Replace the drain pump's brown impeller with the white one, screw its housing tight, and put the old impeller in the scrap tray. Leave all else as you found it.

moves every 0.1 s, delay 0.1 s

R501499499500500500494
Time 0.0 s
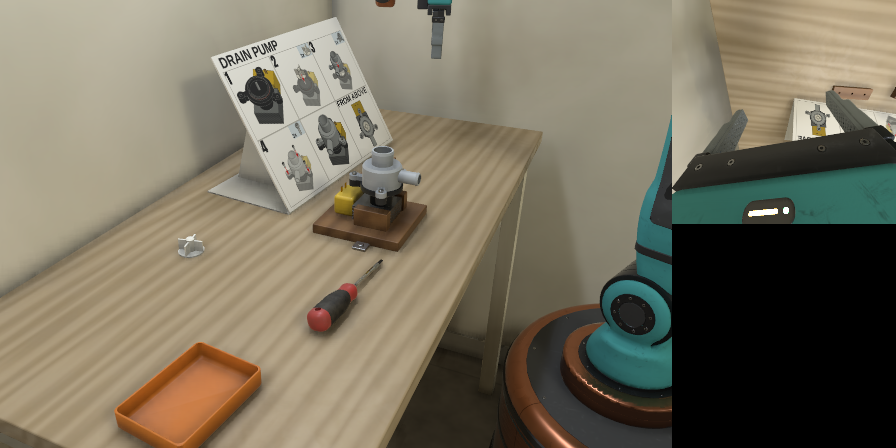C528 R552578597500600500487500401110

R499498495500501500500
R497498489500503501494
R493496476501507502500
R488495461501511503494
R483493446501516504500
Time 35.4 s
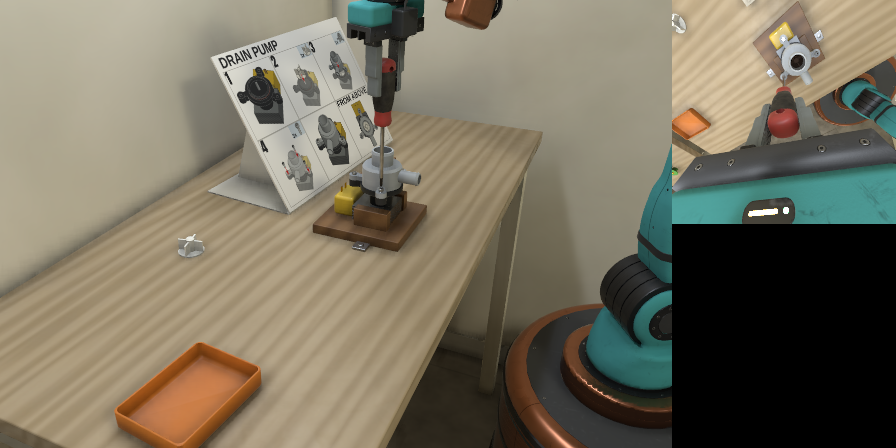C528 R516567484500600501585500553032

R501498500499574500500
R501498501499574500500
R501498500500574501500
R501498500500574501500
R501498500500574501500
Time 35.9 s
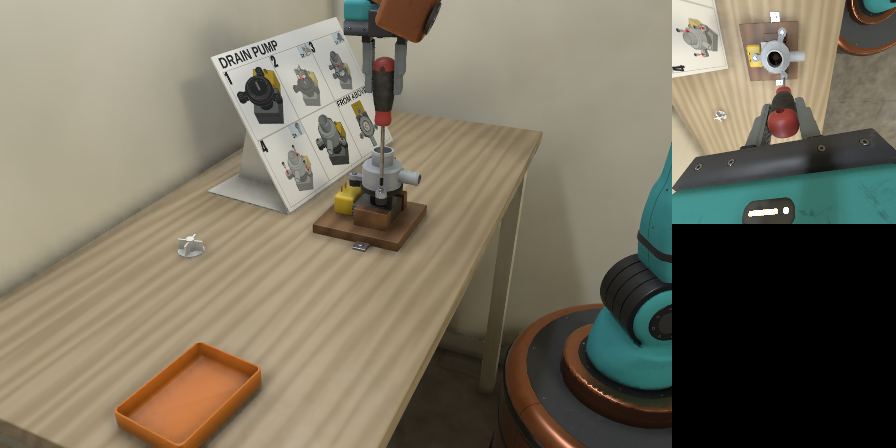C528 R516567484501600500590500456032

R501498500500574501500
R501499501500575500500
R501499501500575500500
R502499501500575500500
R502499500501574500500
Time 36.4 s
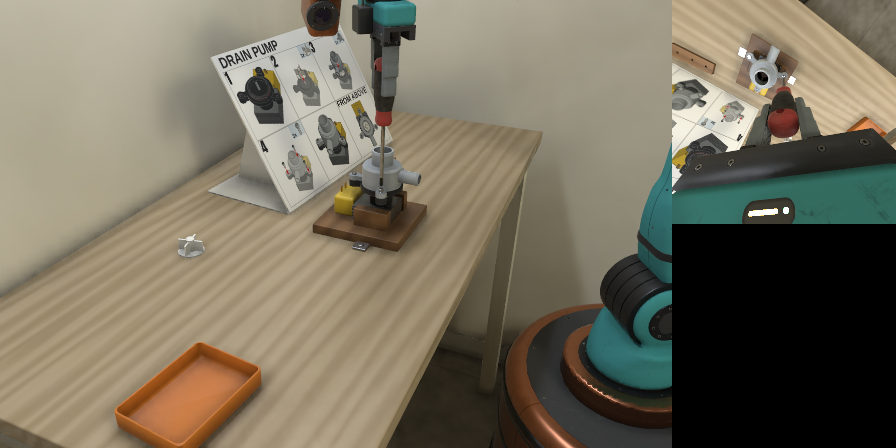C528 R516567484501600499509499400032

R502499500501574500500
R501499500501574500500
R501498500501574500500
R501498500501575500500
R501498500501574500500
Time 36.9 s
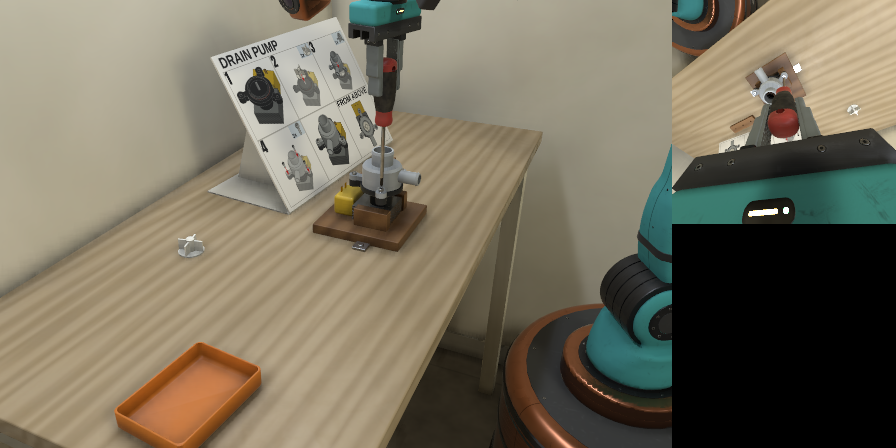C528 R516567484500600499420500440032

R501499500500560500500
R501499500500538500500
R501499500500518500500
hold
hold
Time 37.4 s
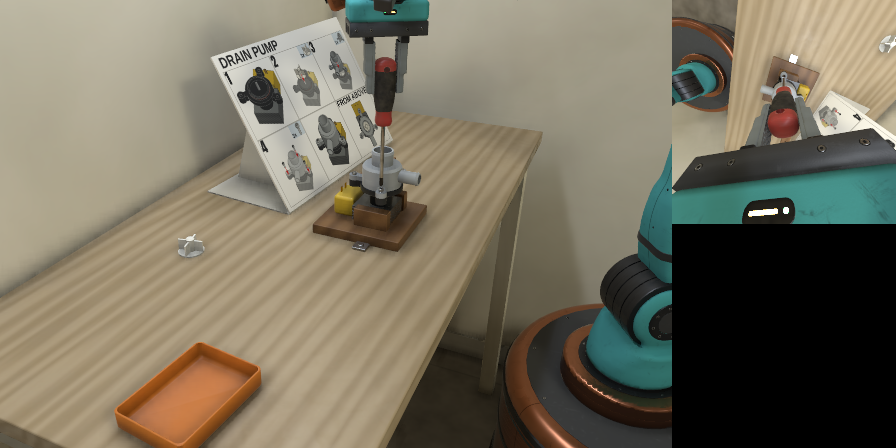C528 R516567484500600500401500489032

hold
R501498500500504500500
R502498500500523500500
R502499500500545500500
R502500500500562500500
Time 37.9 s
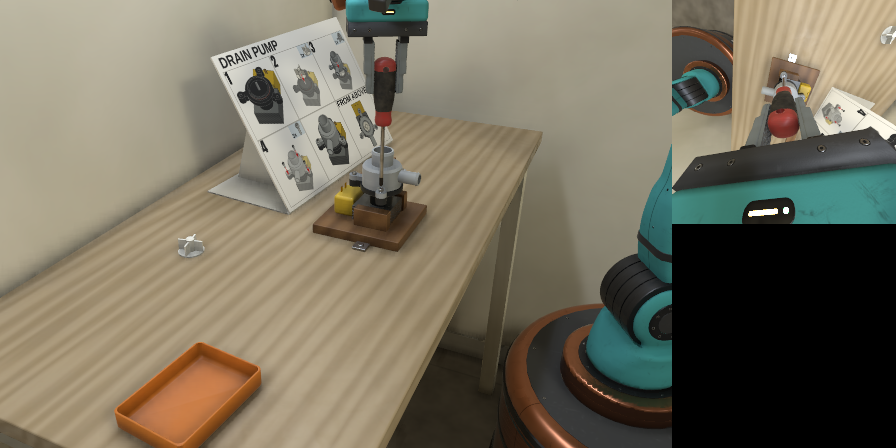C528 R516567484500600499400500509032

R501500500501570500500
R500503500500559499500
R501506500500538499500
R501508500500503499500
R501505500500469500500
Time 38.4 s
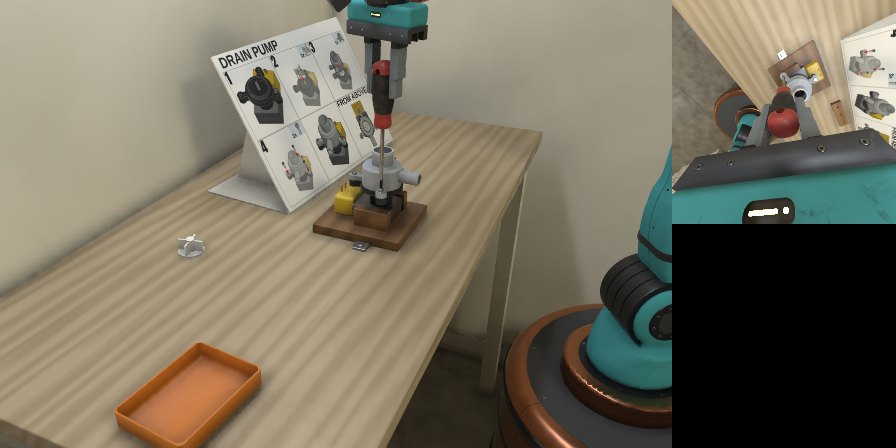C528 R516568483500600500428500569032

R501504500500445500500
R501503500500432500500
R501503500500427500500
R502503500500425500500
R502503500500425500500
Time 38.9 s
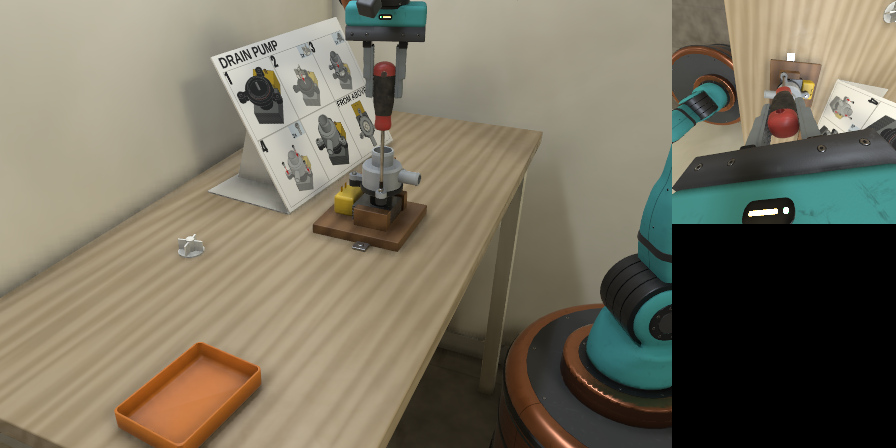C528 R516568483500600500400500492032

R502503501500424500500
R502502501500424500500
R501502501500424500500
R501502501500425500500
R501502501500425500500
